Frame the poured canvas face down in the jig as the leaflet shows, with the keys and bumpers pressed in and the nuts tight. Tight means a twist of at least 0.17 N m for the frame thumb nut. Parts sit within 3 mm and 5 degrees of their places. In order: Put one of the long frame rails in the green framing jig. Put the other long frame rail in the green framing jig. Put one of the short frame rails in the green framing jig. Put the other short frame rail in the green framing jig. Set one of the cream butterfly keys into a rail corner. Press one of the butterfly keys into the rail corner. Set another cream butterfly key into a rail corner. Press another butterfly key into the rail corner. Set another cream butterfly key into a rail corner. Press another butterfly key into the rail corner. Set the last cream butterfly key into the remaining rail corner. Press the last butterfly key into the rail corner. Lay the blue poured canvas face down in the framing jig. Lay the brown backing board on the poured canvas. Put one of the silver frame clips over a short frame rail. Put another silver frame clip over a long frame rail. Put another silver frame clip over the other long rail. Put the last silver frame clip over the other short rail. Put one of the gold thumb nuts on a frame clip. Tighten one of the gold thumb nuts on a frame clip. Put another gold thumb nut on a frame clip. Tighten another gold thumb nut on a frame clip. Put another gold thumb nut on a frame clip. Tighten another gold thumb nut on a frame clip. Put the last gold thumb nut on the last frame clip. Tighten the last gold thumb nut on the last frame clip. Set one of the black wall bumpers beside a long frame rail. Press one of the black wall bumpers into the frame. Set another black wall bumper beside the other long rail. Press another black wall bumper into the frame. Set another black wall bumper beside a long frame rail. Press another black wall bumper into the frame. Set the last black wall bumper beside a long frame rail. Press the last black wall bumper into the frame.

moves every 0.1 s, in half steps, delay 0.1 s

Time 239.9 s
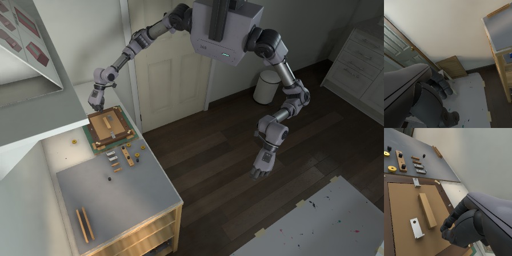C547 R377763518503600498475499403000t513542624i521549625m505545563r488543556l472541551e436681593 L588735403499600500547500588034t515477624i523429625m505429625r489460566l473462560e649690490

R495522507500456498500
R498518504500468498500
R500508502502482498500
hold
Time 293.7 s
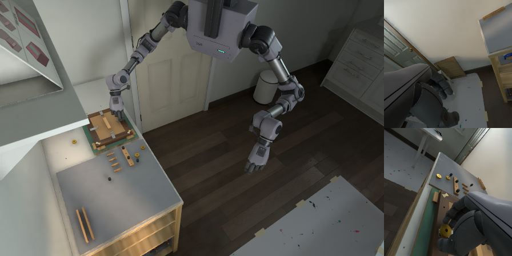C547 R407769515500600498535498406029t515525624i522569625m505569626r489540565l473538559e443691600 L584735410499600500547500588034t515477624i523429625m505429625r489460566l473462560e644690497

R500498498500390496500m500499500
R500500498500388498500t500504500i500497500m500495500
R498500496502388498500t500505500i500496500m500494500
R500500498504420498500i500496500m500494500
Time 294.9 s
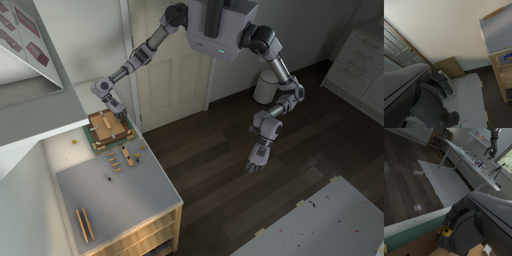C547 R407769515502600500588498452018t515530624i522563625m505563625r489540564l473538557e438697573 L584735410499600500547500588034t515477624i523429625m505429625r489460566l473462560e644690497

R502500500498612500500t501509498m500494498r500500497l500500498
R502502500498610500500t501510497l500500498
R502502500498608500500r500500497l500500498
R502502500496600500500m500494498l500501498
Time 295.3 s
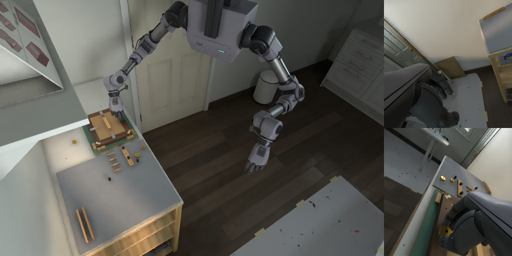C547 R408769515501600499525498403017t515531624i522562625m505563625r489540561l473538555e441692597 L584735410499600500547500588034t515477624i523429625m505429625r489460566l473462560e644690497

R502500498496598502500r500501497l500501498
R502500498498594502500
R502500498498598502500r500501498l500501498
R502500498500604502500
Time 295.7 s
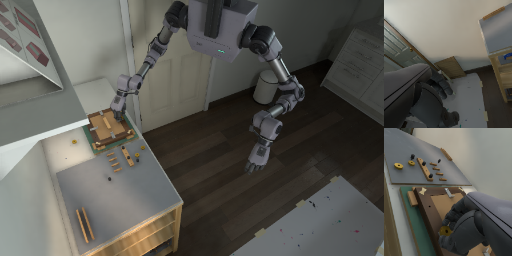C547 R408769514500600497455497411017t515530624i522562625m505563625r488541557l473539552e458698603 L584735410499600500547500588034t515477624i523429625m505429625r489460566l473462560e644690497

R502500498500610502500
R500500498500610502500r500502499l500501499
R500500500500612502500
R500502500502610502500
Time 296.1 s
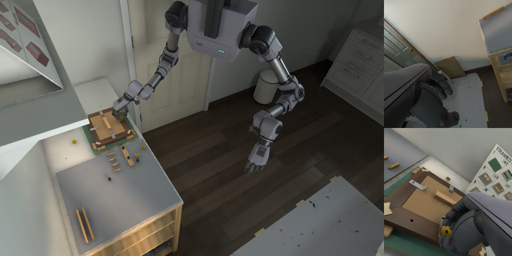C547 R408769514498600498405498470017t514530624i522562625m505563625r488543556l472540551e477708591 L584735410499600500547500588034t515477624i523429625m505429625r489460566l473462560e644690497

R500502498502612502500
R500500498502612502500
R500500500504592500500t501507498i500497499m500495498
R502498500504510500500t500502500i500499500m500499500
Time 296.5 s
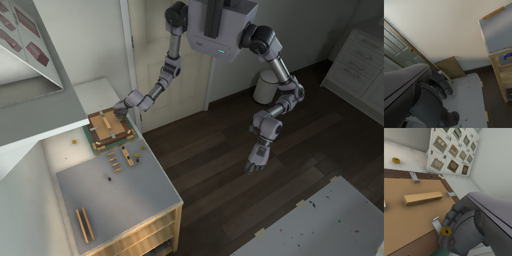C547 R407769514497600500413497549017t515531624i522562625m505563625r488543556l472540550e481713569 L584735410499600500547501588034t515477624i523429625m505429625r489460566l473462560e644690497

R502498502502432500500t500499500i500501500m500501500
R505498506500396500500
R502496502500388500500t500499500i500501500m500501500
R500496500498388500500m500501500
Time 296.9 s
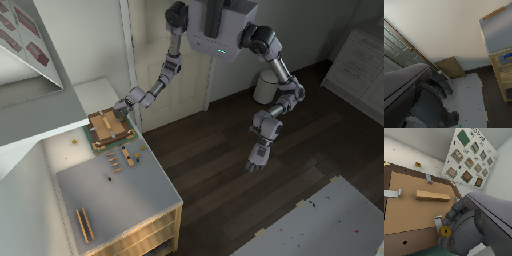C547 R408769514497600500401497515020t515529624i522564625m505564625r488543556l472540550e482712576 L584735410499600500547500588034t515477624i523429625m505429625r489460566l473462560e644690497

R500496500498390500500t500497500i500502500m500504500
R500498502498390500500
R500500502498392500500i500503500
R498498502498396498500t500499500m500502500r500498504l500499504
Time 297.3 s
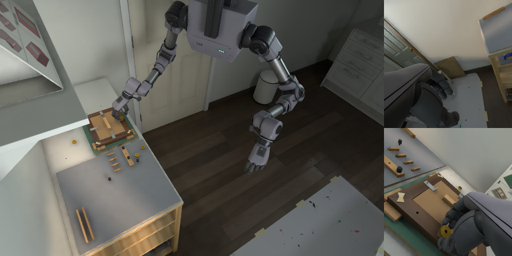C547 R408769515498600499430497429026t515526624i522567625m505568625r488543556l472540550e473705597 L584735410499600500547500588034t515477624i523429625m505429625r489460566l473462560e644690497

R498498500498402498500t500499500i500502500m500501500r500497506l501498506
R498498500498402498500r500497507l501498506
R498498500500406498500r500499506l500499504
R498496500500402498500l500500503
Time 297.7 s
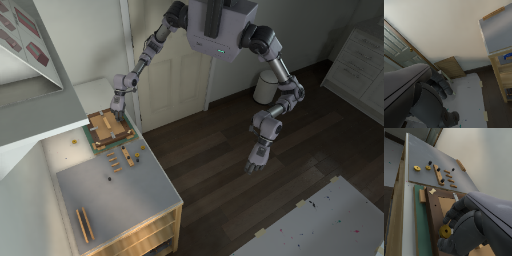C547 R408769515499600497495497400028t515525624i522569625m505569625r489540563l473538557e452694604 L584735410499600500547500588034t515477624i523429625m505429625r489460566l473462560e644690497

R498496498500394496500r500500502l500500502
R498496498500392496500r500500501
R498498498500388496500r500500501
R500500498500388496500t500503500i500497500m500496500
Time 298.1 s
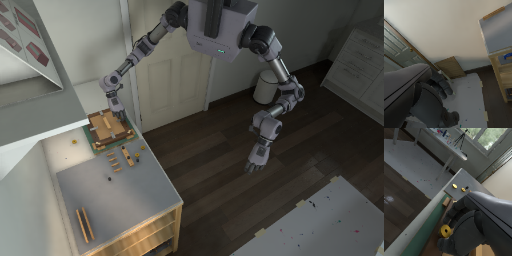C547 R407769515501600498567498426029t515525624i522569625m505569625r489540565l473538559e439692592 L583735410499600500547500588034t515477624i523429625m505429625r489460566l473462560e644690497

R500500498502390498500t500504500i500495500m500495500
R500498498502412498500t500504500i500495500m500495500
R502498496504458498500t500504500i500495500m500495500
Rt500499500i500495500m500495500
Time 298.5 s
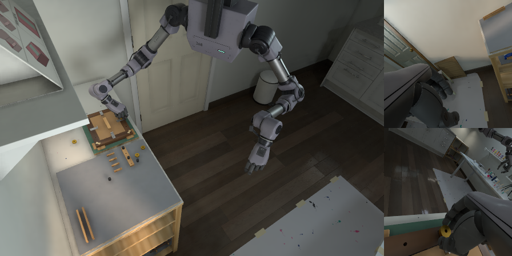C547 R407769514503600499599496485020t515529624i522564626m505564626r489540566l473538559e438698567 L584735410499600500547501588034t515477624i523429625m505429625r489460566l473462560e644690497

Ri500500499m500497500
Rt501505499i500498499m500498499
R498500502500524500500t501510498i500496499m500498498r500500497l500500498
R498502504500568500500t501511498i500495499m500497498
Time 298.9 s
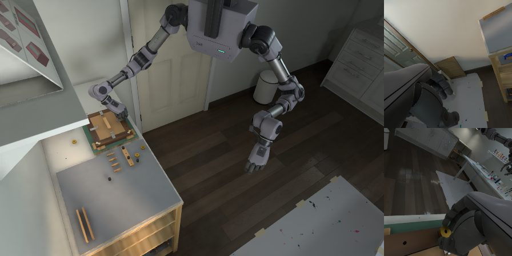C547 R408769514504600500599497484019t515528624i522563625m505561626r489540566l473538559e438699564 L584735410499600500547500588034t515477624i523429625m505429625r489460566l473462560e644690497

R498502504500598500500m500496498r500500497l500500497
R500500504500610500500t502510497i499494498m500494498r500500497
R502500502498610500500i499493498l500500498
R502502502498612500500r500500497l500500498
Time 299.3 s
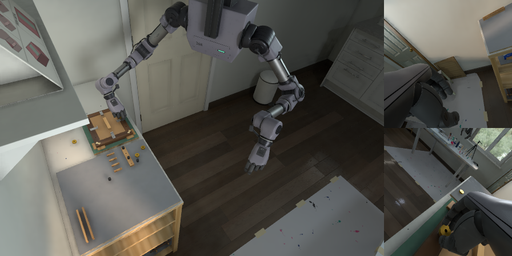C547 R407769515502600499564498423017t514531624i522563625m505562625r489540561l473538556e438694585 L584735410499600500547500588034t515477624i523429625m505429625r489460566l473462560e644690497

R502504502498608500500m500495498r500501497l500500498
R504502502498600500500
R504500500498598502500r500501497l500501498
R504500500498596502500
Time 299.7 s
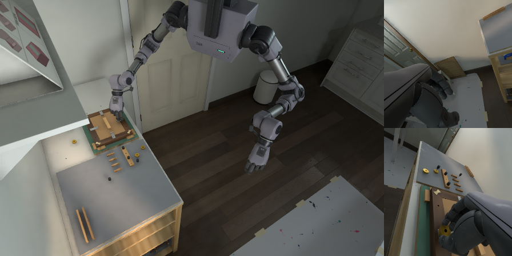C547 R407769515501600498492498400017t515530624i522563625m505561625r488541558l473538554e447692602 L583735410499600500547500588034t515477624i523429625m505429625r489460566l473462560e644690497

R504500500498592502500
R504502498498598502500r500501499l500501499
R504502498500606502500
R502502496500612502500
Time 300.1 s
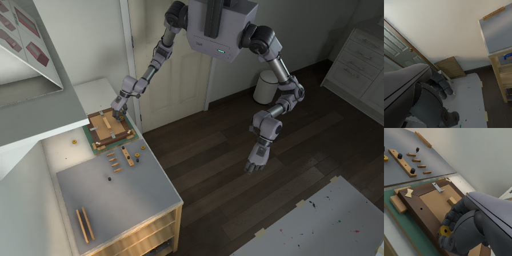C547 R407769515499600497428498430017t515530624i522563625m505561625r488542556l472539552e467702601 L583735410499600500547500588034t515477624i523429625m505429625r489460566l473462560e644690497

R500502496500610502500
R500502496500610502500
R500502496502614502500
R500502496502612502500
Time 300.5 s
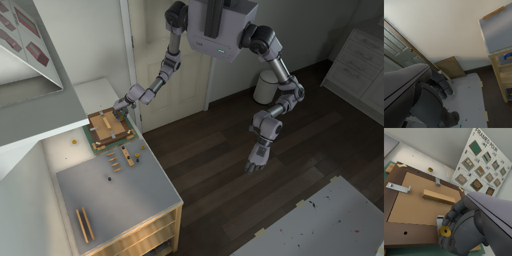C547 R407770515497600499400497506017t514530624i522562625m505561625r488542556l472539552e481711583 L584735410499600500547500588034t515477624i523429625m505429625r489460566l473462560e644690497

R498500496502604502500t502509498i500496499m500497499l500501499
R500498498502538500500t501504499i500498499m500499499
R500498498502450500500t501500500i500501500m500501500l500499500
R500498502502402500500t500499500l500499501
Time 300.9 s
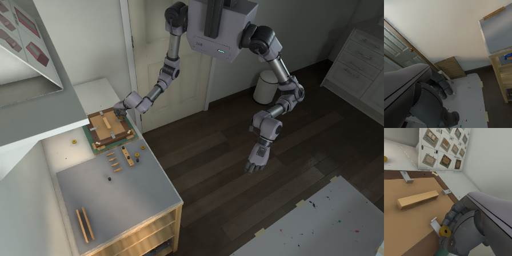C547 R407769514497600501412497548018t514529624i522563625m505561625r488542556l472540551e480713565 L583735410499600500547501588034t515477624i523429625m505429625r489460566l473462560e644690497

R500496500500390502500i500501500m500501500
R502496500498388500500t499499500m500501500
R502496502498388500500t500498500i500502500m500502500
R500496502498390500500t500496500i500503500m500504500
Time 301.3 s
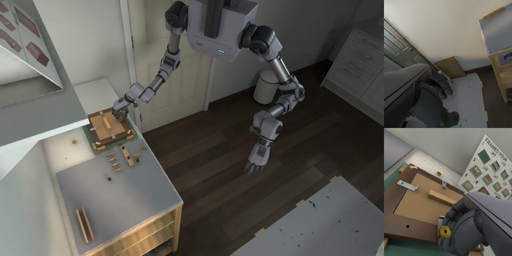C547 R408769514497600499405497469021t514528624i522565625m505563625r488542556l472539552e480710586 L584735410499600500547500588034t515477624i523429625m505429625r489460566l473462560e644690497

R500498502498392498500t500498500i500503500m500503500
R500498502498392498500r500500501
R498498502498400498500m500502500r500499503l500499502
R498498500498404498500t501500500i500501500m500502500r500499505l500499504
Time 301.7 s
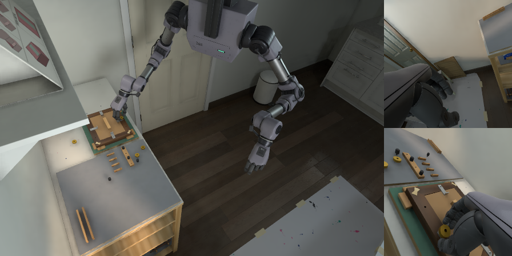C547 R408769515498600498456497410027t514525624i522568625m505566625r488542556l472539552e464700602 L584735410499600500547500588034t515477624i523429625m505429625r489460566l473462560e644690497

R498498500500404498500m500502500r500499505l500499505
R498498500500402498500r500499505l500499505
R500498500500398496500r500499505
R500496500500392496500l500500502
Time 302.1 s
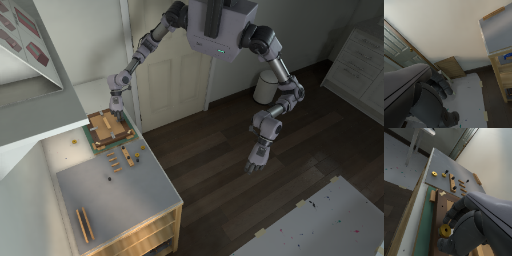C547 R407769515500600498526498404029t515525624i522569625m505569625r489541563l473538558e444691601 L584735410499600500547500588034t515477624i523429625m505429625r489460566l473462560e644690497

R500498498500390496500
R500502498500390496500t500501500i500498500m500498500r500500501
R500502498500386498500t500504500i500495500m500496500
R500500498502400498500m500496500
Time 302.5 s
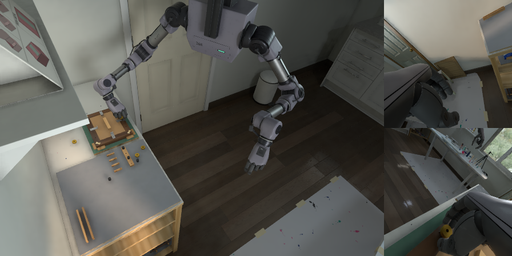C547 R407770515502600498588497453027t515526624i522568625m505567625r489540566l473538559e437695581 L584735410499600500547500588034t515477624i523429625m505429625r489460566l473462560e644690497

R502500498504444498500t500503500i500495500m500496500
Rt500503500i500500499m500501500
Rt500503500i500501500
Rt500501500i500498500m500498500
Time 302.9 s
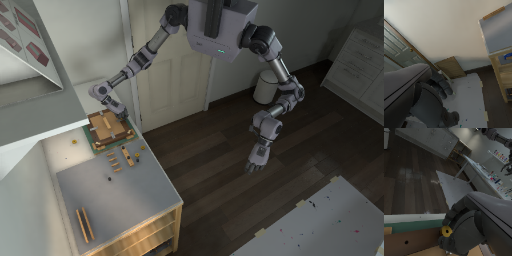C547 R407770515503600500599497486020t515529624i522564625m505566625r489540566l473538559e438698565 L584735410499600500547500588034t515477624i523429625m505429625r489460566l473462560e644690497

R502498500500514500500t501505499i500495500m500495499r500500498l500500499
R502498500500554500500t501509497i499493498m500493498r500500497l500500497
R500498500500592500500t501510497m500495498r500500497
R500498500500608500500t501511497i500494498m500494498r500500497l500500498
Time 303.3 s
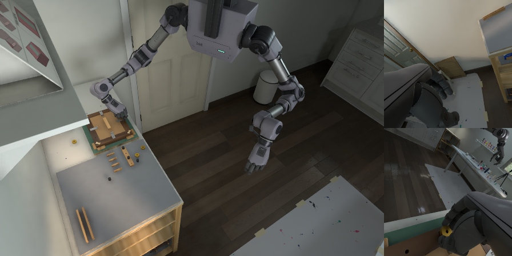C547 R407770515503600500592497461017t515530624i522562625m505564625r489540564l473538557e438698570 L584735410499600500547500588034t515477624i523429625m505429625r489460566l473462560e644690497

R502496500498610500500r500500497l500500498
R500498500498610500500r500500497l500500498
R500498500498610500500r500500497l500500498
R500498500498604500500
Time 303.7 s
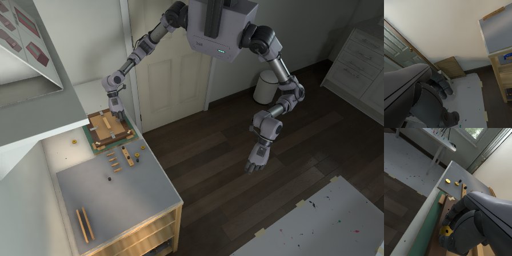C547 R407770515502600499534498406017t515531624i522562625m505564625r489540560l473538555e440692595 L584735410499600500547500588034t515477624i523429625m505429625r489460566l473462560e644690497

R502498500496600502500r500501497l500501498
R500496498496598502500
R500496498498596502500
R498498498500598502500t501509498r500501499l500501498
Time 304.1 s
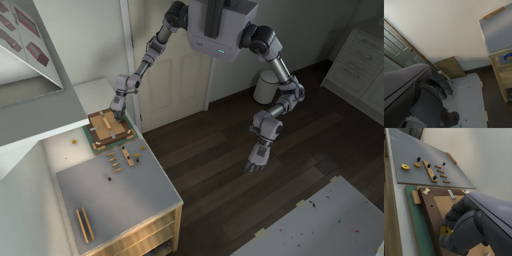C547 R408769515501600497462497407017t515531624i522563625m505564625r488541557l473539553e456696604 L584735410499600500547500588034t515477624i523429625m505429625r489460566l473462560e644690497

R500498496500606504500
R498498498500610504500
R498498498502612504500
R498498498502610502500
